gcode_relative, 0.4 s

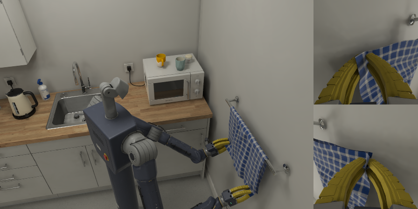R 496 -594 930, 79 -45 42, 37 -20 -91, 1. L 691 -288 944, 79 -44 43, -37 21 90, 1. Camera -364 -940 2176, 46 64 -61, 79 -61 -5

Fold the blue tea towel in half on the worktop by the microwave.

T1 G91 G1 X3.9 Y-2.2 Z-9.2
T2 G91 G1 X0.0 Y0.0 Z0.0 A0.0 B0.0 C0.0 S1.9
